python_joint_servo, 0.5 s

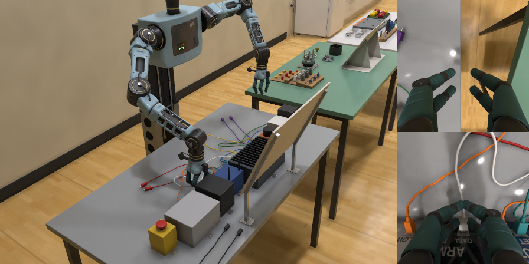R joints 43 51 -69 62 71 -65 -80, 469 -413 49, -4 -2 -100, -1 100 -2, 0, tips 18 -3 131, 19 6 131, -19 15 131, -19 -13 131. L joints -31 99 -17 115 73 -44 -56, 299 418 121, 0 0 -100, -1 100 0, 25, tips 19 21 131, 19 -21 131, -19 -21 131, -19 21 131. Torso joints 864. Base. Camera 1326 -1433 1051, -55 68 -49, 79 61 -6
right.servo_j([0.755, 0.887, -1.204, 1.088, 1.243, -1.129, -1.393])
right.gripper.move(0.000)
right.move_thumb(0.018, -0.003, 0.131)
right.move_index(0.019, 0.006, 0.131)
right.move_middle(-0.019, 0.015, 0.131)
right.move_ring(-0.019, -0.013, 0.131)
left.servo_j([-0.539, 1.723, -0.292, 2.012, 1.281, -0.763, -0.977])
left.gripper.move(0.025)
left.move_thumb(0.019, 0.021, 0.131)
left.move_index(0.019, -0.021, 0.131)
left.move_middle(-0.019, -0.021, 0.131)
left.move_ring(-0.019, 0.021, 0.131)
torso.move(0.864)
base.move(0.000, 0.000, 0.000)

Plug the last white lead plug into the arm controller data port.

right.servo_j([0.772, 0.855, -1.202, 1.035, 1.241, -1.136, -1.414])
right.move_thumb(0.019, 0.027, 0.108)
right.move_index(0.019, -0.037, 0.093)
right.move_middle(-0.019, -0.028, 0.099)
right.move_ring(-0.019, 0.029, 0.098)
left.servo_j([-0.544, 1.710, -0.278, 2.007, 1.281, -0.778, -0.985])
